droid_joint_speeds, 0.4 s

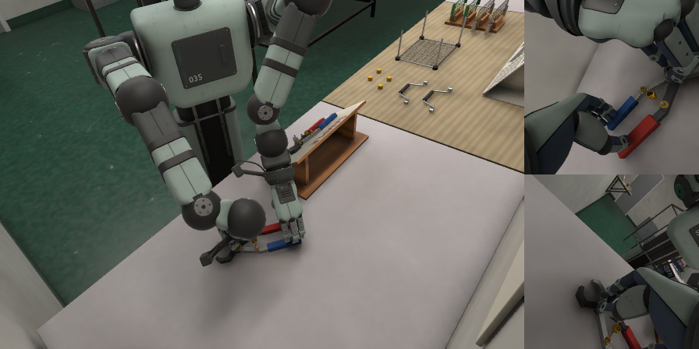R joints 102 -7 4 49 -48 -91 -129, 489 -105 32, -1 0 -100, -99 -12 1, 8, tips 13 28 105, 18 46 106, 3 50 106, -11 50 103. L joints 121 -4 37 106 36 19 7, 508 18 26, 1 0 -100, -99 13 -1, 37, tips 13 -15 104, 18 -64 105, 3 -65 105, -10 -65 102. Torso joints 730. Base. Camera 966 -157 675, -69 21 -69, 39 92 -11

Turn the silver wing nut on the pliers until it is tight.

[0.40, 0.48, 0.14, 0.96, 0.40, 1.20, 1.01, 1.00, 0.008, 0.073, -0.034, -0.004, -0.033, -0.021, 0.000, -0.010, -0.008, 0.003, -0.009, -0.001, 0.00, 0.00, 0.00, 0.00, 0.00, 0.00, 0.00, 0.52, 0.000, 0.000, 0.000, 0.000, 0.000, 0.000, 0.000, 0.004, 0.000, 0.000, 0.000, 0.000, 0.000, 0.000, 0.000, 0.000]
